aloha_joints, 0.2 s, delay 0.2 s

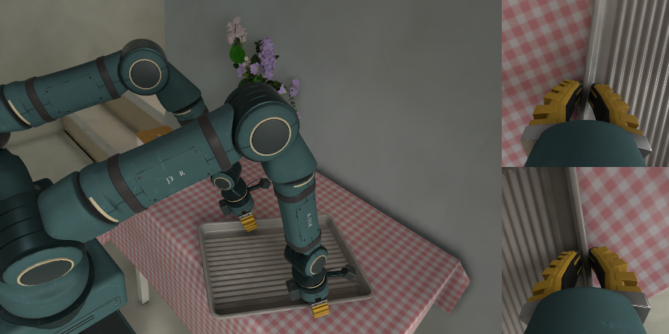R joints 10 51 -27 106 -19 -2 25, 530 -421 27, 29 -17 -94, -52 -85 -1, 12. L joints -33 73 -15 89 -32 3 28, 596 -121 28, 36 -22 -91, -52 -86 0, 12. Torso joints 105. Camera -12 -640 779, 61 55 -57, 72 -69 11
[-0.579, 1.274, -0.256, 1.556, -0.561, 0.061, 0.481, 0.14, 0.179, 0.885, -0.465, 1.845, -0.329, -0.043, 0.433, 0.14, 0.105]

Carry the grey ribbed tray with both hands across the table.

[-0.580, 1.263, -0.254, 1.564, -0.562, 0.065, 0.479, 0.04, 0.175, 0.874, -0.466, 1.851, -0.330, -0.037, 0.431, 0.04, 0.105]
